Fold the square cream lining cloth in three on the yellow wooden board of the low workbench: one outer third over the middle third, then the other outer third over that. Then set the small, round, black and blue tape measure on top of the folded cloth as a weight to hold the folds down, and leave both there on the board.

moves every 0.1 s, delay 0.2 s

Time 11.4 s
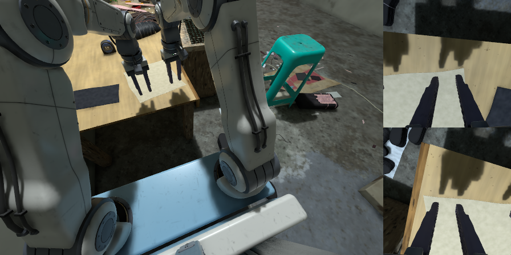C558 R483610382500600500413500450031e511517321 L450610364500600500413500450031e447518296

R501522502 L501521503
R501516501 L500516501
L500510501
R500505500
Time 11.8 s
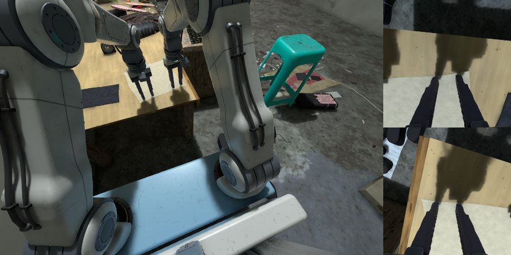C558 R483618384500600500413500450031e510520324 L451618365500600500413500450031e448521300

R500503500500500500497 L500503500500500500497
hold
R500503500499500500490
hold
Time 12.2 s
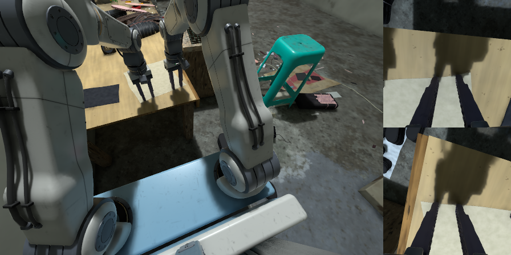C557 R481618389500600501414500449030e508519331 L449618371500600500414500449030e446521306

R500503500500500500509
hold
hold
L500503499500500500503
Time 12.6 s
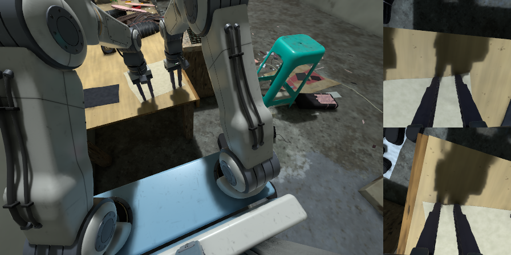C557 R481618389500600500414500449029e508519331 L449618371500600500414500449028e446521306

hold
L500503499500500500497
hold
hold
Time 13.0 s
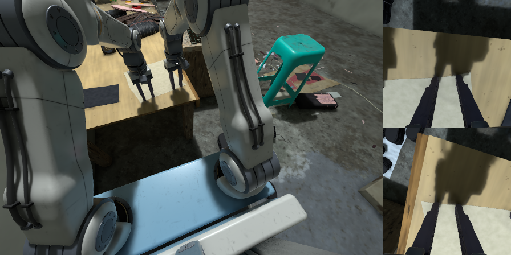C557 R481618389500600501414500449029e508519331 L449618371500600500414500449031e446520305

R499503499499500500492 L501503500499500500493
L502503501
R498503498499500500492 L503503501500500500492
R497503497 L503503501
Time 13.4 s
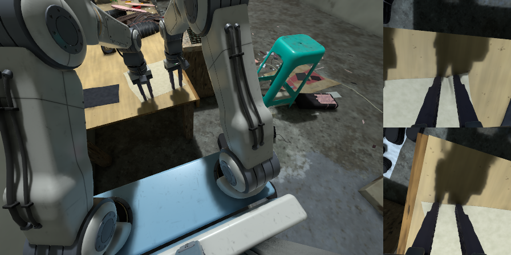C557 R481618389500600501414500449022e508519331 L449618371500600501414500449022e446520305

R496503497500500500494 L503503501500500500494
R496503497 L504503502
R496503497500500500497 L504503502499500500497
R496502497 L504502502
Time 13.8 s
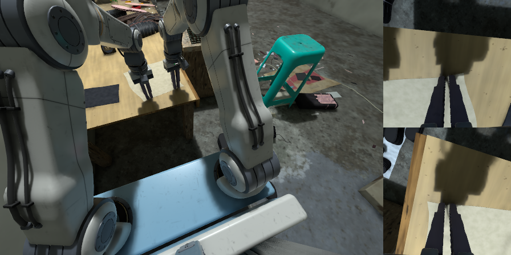C557 R480618389500600500414500449008e508519331 L449618371500600501414500449007e447521306

R497499498499500500497 L502499501500500500497
R498494500 L501494502
R498483503 L498484503
R497473508 L495473506
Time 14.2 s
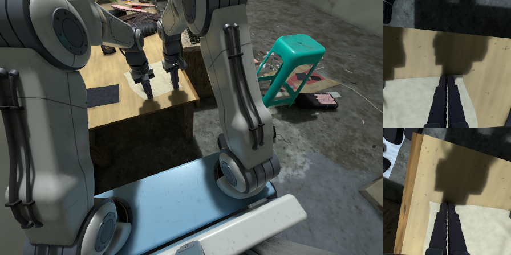C557 R479618388500600501414500449002e507519330 L450618372500600500414500449002e447521306

R493467515 L490467512
R489468522 L486467519
R485475529 L481475526
R481484534 L479485532
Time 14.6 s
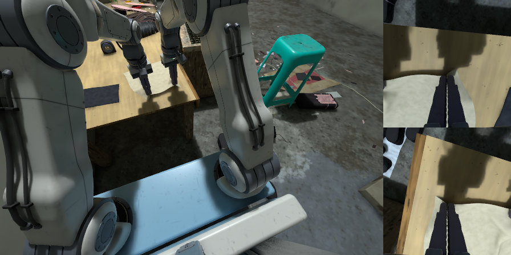C558 R481613385500600500413500450002e509520323 L452613368500600501413500450002e448522300

R480497535 L478497533
R480507534 L479507533
R482515530 L481515529
R485520526 L485520525500500500500
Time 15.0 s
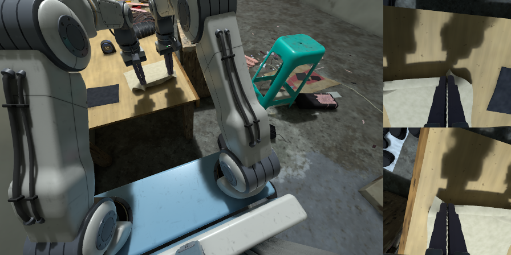C558 R476607394500600500413500450002e506527330 L446607377500600500413500450002e445527305

R489519519 L488519518
R492516513 L492516513
hold
R498505504
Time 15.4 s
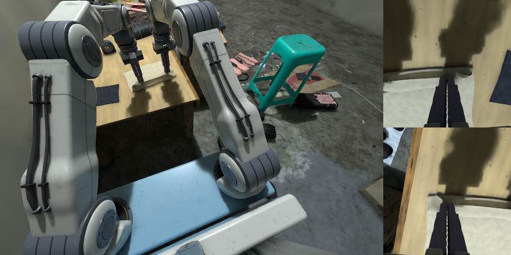C558 R471612403500600499413500450002e502539337 L441612385500600500413500450002e443537313

hold
hold
hold
R500500500
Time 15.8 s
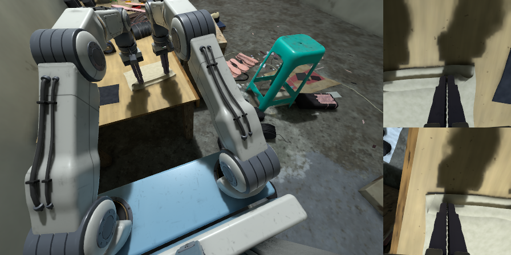C558 R470615405500600500413500450002e501542339 L440614387500600500413500450002e442539314

R500500500500500500520 L500500500500500500520
hold
hold
hold
hold
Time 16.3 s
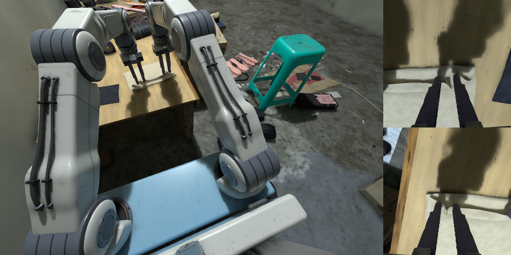C558 R470615405500600500413500450022e501542339 L440615387500600500413500450022e442539314

R500496500 L500496500
R499490501500500500505 L499490501500500500505
R498478503501500500500 L498478503
R495468507502500501505 L495468508502500501503
R489465518507500504500 L488465518506500504500
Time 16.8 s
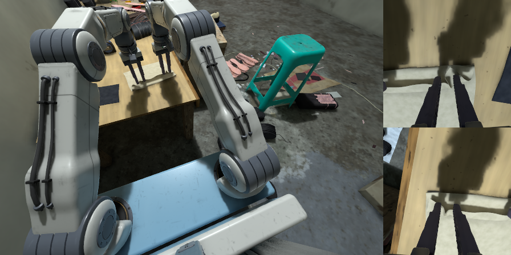C558 R470614405500600500413500450025e501542339 L440614387500600500413500450027e442539314

R483468530512500507500 L480468528511500507500
R478479539517500510500 L474479536515500509500
R476489543520500512500 L472489541518500511500
R475497545521500512500 L471497543519500512500
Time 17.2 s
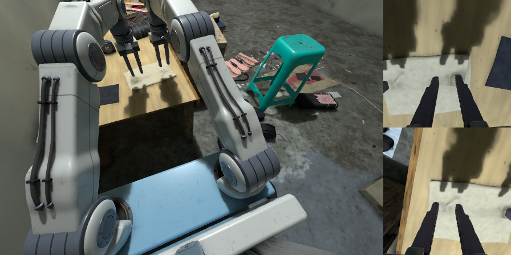C558 R467604409497600505413500450030e501543339 L437604392497600505413500450030e442540315

R474502545521500512500 L471503544520500512500
R475510545520500512500 L471511543519500511500
R476519542518500511500 L473519540518500510500
R481529534514500509500 L479529532513500508500
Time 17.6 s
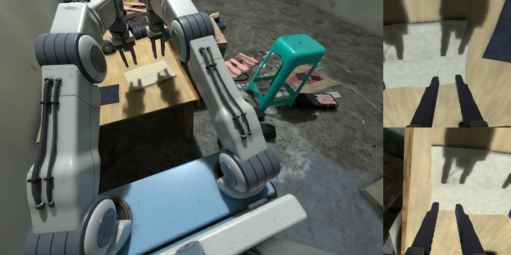C558 R460602423485595526413500450030e501543340 L428602404486596524413500450030e441542316

R486536524510500506500 L485535523509500505500
R492536515 L491536514505500503500
R496533508 L495533508
R498526504 L498526504
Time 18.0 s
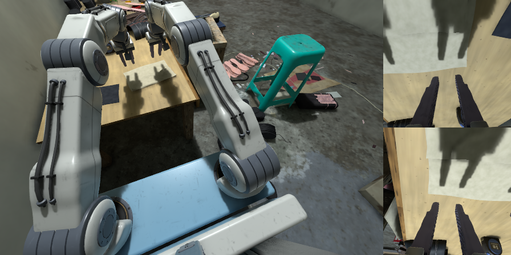C558 R454609434476588541413500450030e500547341 L421609415478589539413500450030e440546318

R499519501 L499519502
R500511500 L500511501
R500505500
hold
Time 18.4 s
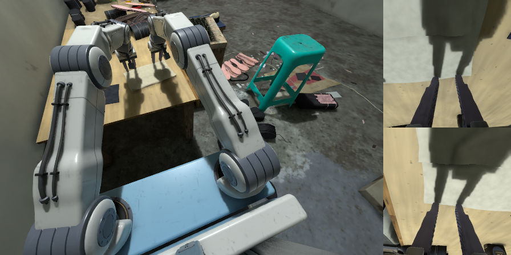C558 R453618436475587543413500450030e499551343 L420618417476588541413500450030e440549319

hold
R500504500 L500504499
R500505499499500500492 L500504499500500500492
R499505499 L501504500
R498505498499500500492 L502504500
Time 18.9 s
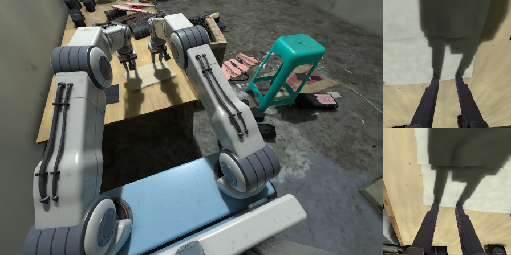C557 R449617442474586544414500449030e497549349 L417617422476588541414500449030e438548325

R497505498 L503504501499500500492
R497505497499500499494 L504504501
R497505497 L504504501499500500494
R497505496499500499497 L504504501
